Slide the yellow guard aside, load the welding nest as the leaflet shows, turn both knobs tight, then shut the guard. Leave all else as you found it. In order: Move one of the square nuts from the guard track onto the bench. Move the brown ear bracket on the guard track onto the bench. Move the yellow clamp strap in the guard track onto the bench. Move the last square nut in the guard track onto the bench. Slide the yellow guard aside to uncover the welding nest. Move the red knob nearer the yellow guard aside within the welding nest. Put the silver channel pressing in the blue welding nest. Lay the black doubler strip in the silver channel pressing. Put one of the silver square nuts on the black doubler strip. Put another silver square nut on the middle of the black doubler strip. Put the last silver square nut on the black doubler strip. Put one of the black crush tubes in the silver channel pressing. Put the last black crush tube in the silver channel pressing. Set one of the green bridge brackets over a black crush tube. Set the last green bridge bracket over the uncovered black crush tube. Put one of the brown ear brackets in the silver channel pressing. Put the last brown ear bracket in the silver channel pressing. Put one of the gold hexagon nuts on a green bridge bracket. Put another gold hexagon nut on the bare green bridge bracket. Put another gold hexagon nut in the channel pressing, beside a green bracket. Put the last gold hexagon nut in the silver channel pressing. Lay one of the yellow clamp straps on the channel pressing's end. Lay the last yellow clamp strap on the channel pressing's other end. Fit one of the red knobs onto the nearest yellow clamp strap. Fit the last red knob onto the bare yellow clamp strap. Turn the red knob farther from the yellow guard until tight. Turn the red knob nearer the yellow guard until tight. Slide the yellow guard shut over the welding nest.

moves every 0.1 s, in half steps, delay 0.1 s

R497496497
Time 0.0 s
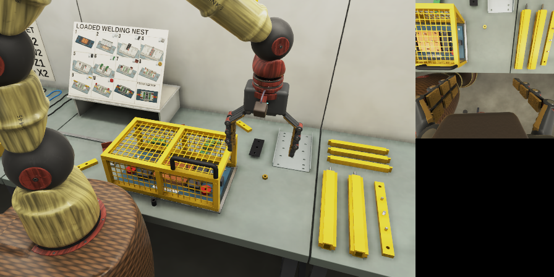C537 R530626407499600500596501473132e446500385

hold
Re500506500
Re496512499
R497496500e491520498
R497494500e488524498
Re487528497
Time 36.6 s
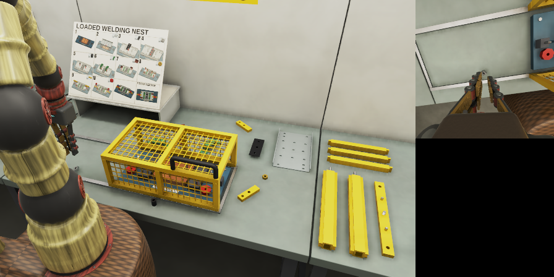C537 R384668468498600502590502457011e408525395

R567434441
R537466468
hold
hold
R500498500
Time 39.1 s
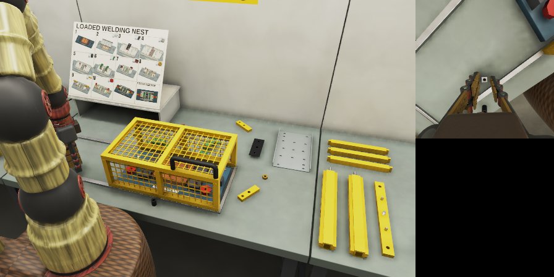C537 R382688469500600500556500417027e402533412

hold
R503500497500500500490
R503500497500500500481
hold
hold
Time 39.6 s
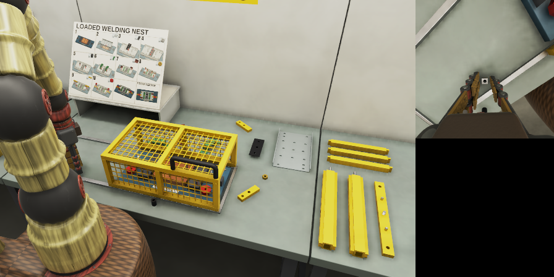C537 R382690469500600500556500417027e401534414

hold
hold
hold
hold
hold
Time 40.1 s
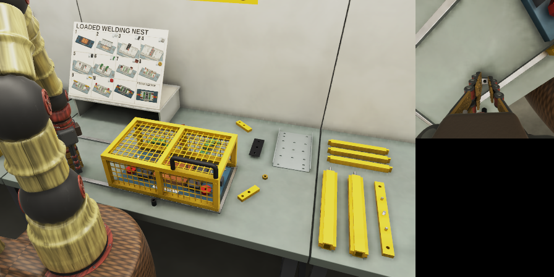C537 R382690469500600500556500417015e401534414

hold
hold
hold
R511468493
R525434489
R549402481
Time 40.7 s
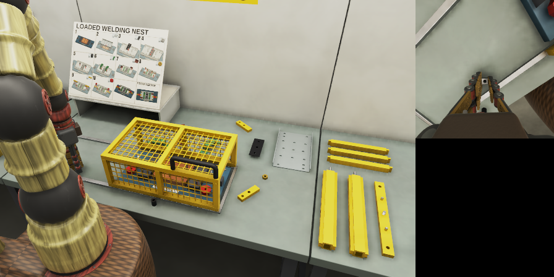C537 R383689469500600500556500417015e402533412

R571392471
R585388467
R588388466
R591396466
R598406464
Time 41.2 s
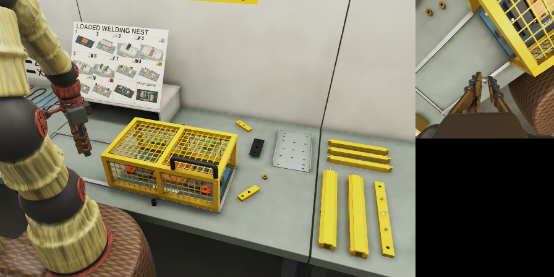C537 R399663463499600501556502417015e413523386

R612430456
R626450452
R633466447
R633468449
R633470449
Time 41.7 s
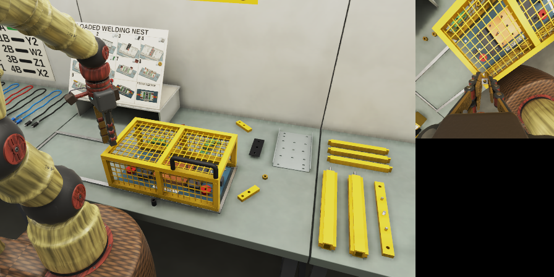C537 R430647451498600501556502417015e411522364

R634468448
R636468446
R636472446
R636478446
R636486446
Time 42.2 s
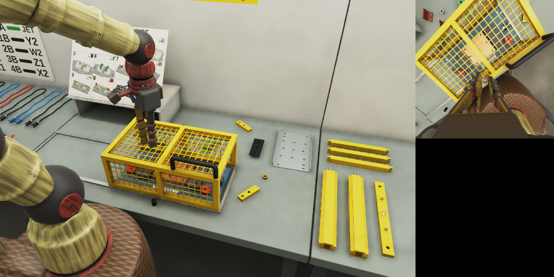C537 R460640440498600501556502417015e406521366

R636492446
R636496446
R636498446
R636498446
R630500447
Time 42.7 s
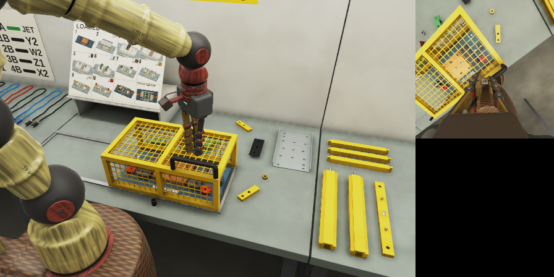C537 R493639427498600501556502417015e417520378

R621508452
R592532462
R561562473
R535598483498500496500
R522622489
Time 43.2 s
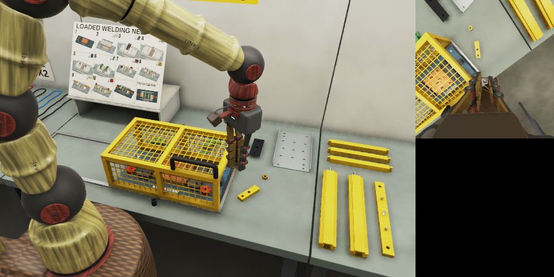C537 R519645417498600501556502417015e436523385

R514632493
R509626495
R505608497
R500588497
R500566497
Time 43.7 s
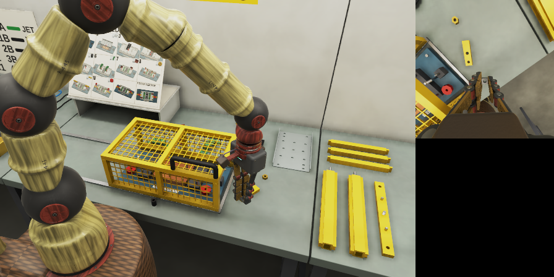C537 R523676416499600500556501417015e455532391

R498552499
R498540499
R498532499
R498516499
hold
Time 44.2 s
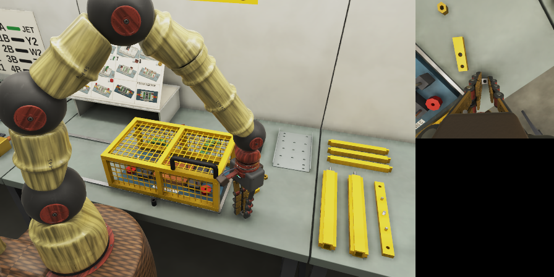C537 R524690416499600500556500417015e463538394

hold
R496502499500500500510
R496502499500500500508
hold
hold
hold
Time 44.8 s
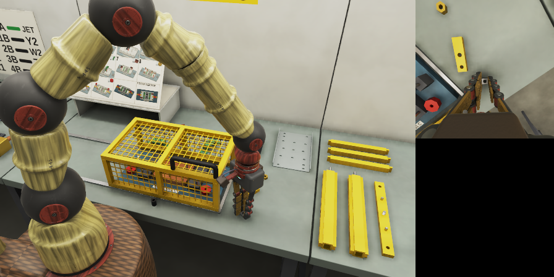C537 R524690416500600500556500417018e463538394

hold
R497486497
R497454497
R496410499500502500517
R493374499
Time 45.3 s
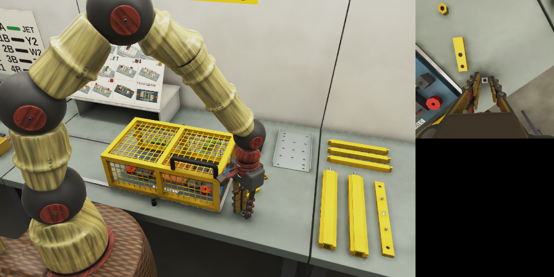C537 R524685416500600500556500417023e458534392

R493356499500504500500
R490352499500506500500
R482358503499514502500
R469368506499522502500
R451396509500536503500
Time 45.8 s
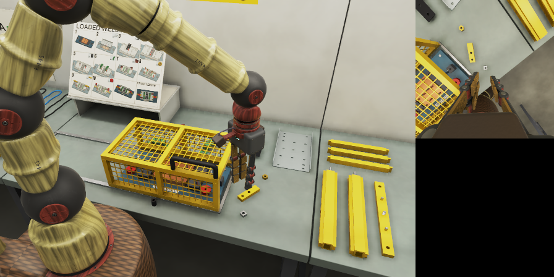C537 R521651416500600500550500413037e436523385

R427434512502552501500
R405468517500570503500
R390486523500582503500
R390498523500582503500
R405508517502572501500
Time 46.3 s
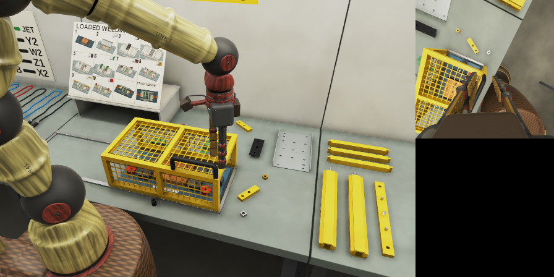C537 R503639420500600500505500400040e420520379

R433520512502550501500
R466530506500526503500
R487534503500510503500
R498532499
R500522497502500501468
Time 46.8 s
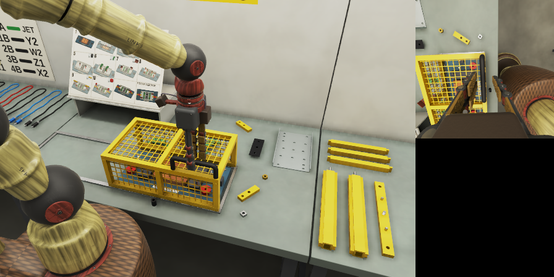C537 R489646423500600499468500405040e414521376

R498510496
hold
hold
hold
hold
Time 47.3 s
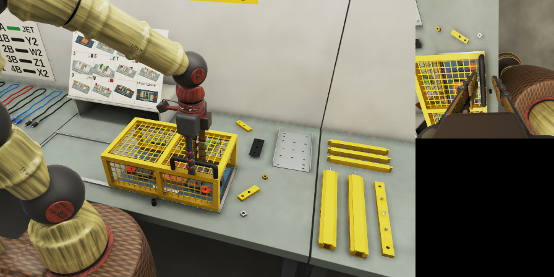C537 R488648423500600500468500405034e415521377

hold
hold
R496496492
hold
hold
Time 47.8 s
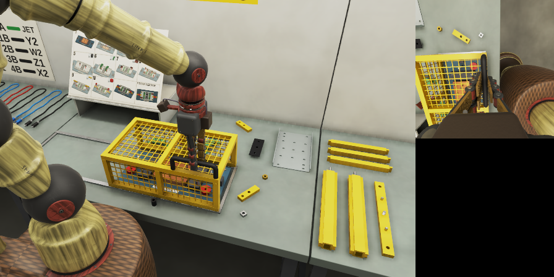C537 R489648424500600500468500405013e415521377

hold
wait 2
R466496500
R433496512
R396496525
R377496533
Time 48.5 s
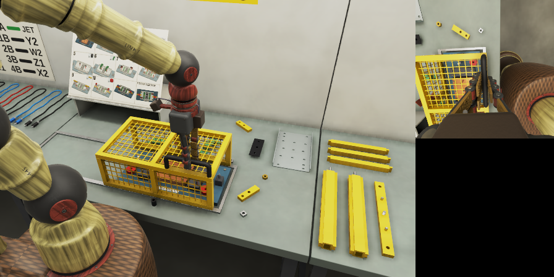C537 R479648427501600500468500405013e410521373

R368496536
R371496536
R373494534
R373494537
R373494537
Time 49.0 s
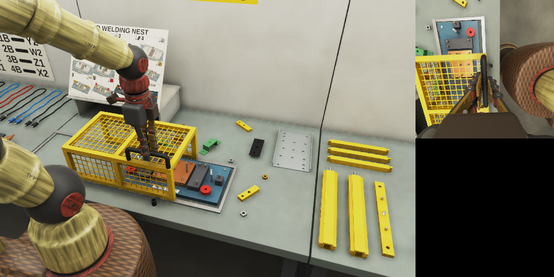C537 R452648436502600500468500405013e405522362

R373494537
R373494537
R371494539
R371494539502500507500
R376494537
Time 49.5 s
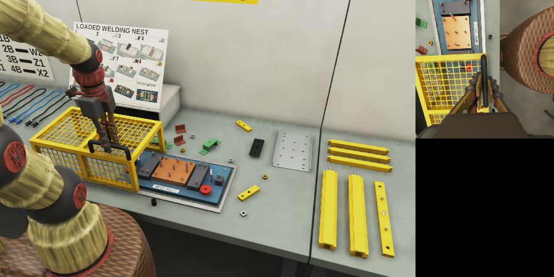C537 R418648447502600499468500405013e414522360

R392494533
R413494526
R438494518
R457494511
R479494503
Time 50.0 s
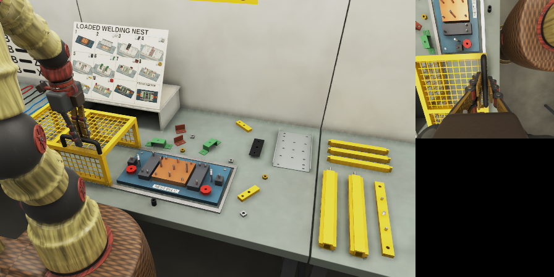C537 R399648454502600499468500405013e416521369

hold
R489494501
hold
hold
R489494501500500503527
hold
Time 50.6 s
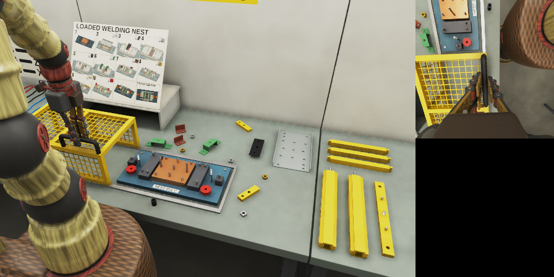C537 R399648454501600500468500405013e416521369

hold
hold
hold
hold
hold
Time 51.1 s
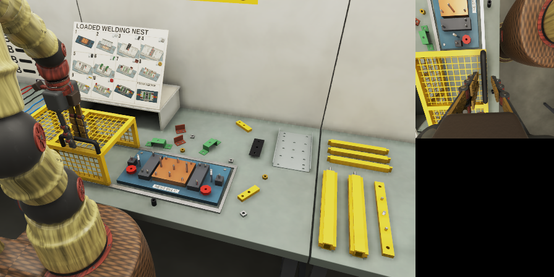C537 R397648454500600500468500405037e416521369

hold
R503484497
R505460497
R523448501
R546454504
